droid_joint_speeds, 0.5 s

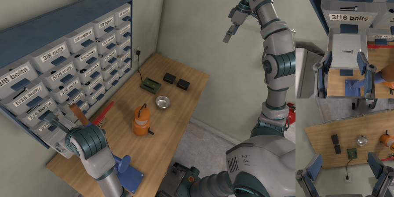R joints 156 -6 127 51 26 115 143, 424 -371 572, 0 0 -100, 0 100 0, 96. L joints 96 46 -47 69 -123 93 19, 664 440 414, 67 9 -74, 14 -99 1, 56. Torso joints 381. Base. Camera 334 475 954, 32 -53 -78, -79 -61 9

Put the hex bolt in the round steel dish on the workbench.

[0.00, 0.00, 0.00, 0.00, 0.00, 0.00, 0.00, 0.00, -0.06, -0.10, -0.05, -0.20, -0.02, -0.08, -0.06, 0.43, 0.000, 0.000, 0.000, 0.000]
